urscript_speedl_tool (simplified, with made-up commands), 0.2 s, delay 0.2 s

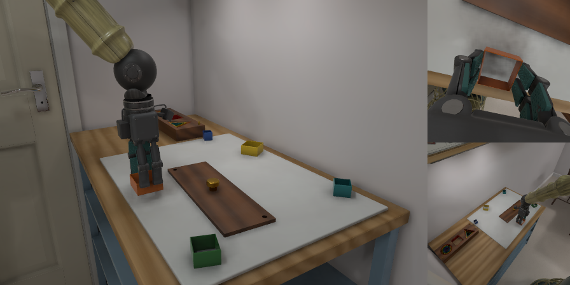R -161 303 681, 1 100 0, 47 0 -88, 60. Base. Camera 358, -1 32 95, 100 2 0

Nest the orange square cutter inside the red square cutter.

speedl(in_tool([0.086, -0.163, -0.105, 0.00, 0.00, 0.00]), a=5)
rq_move(128)
set_base([0.000, 0.000, 0.00])
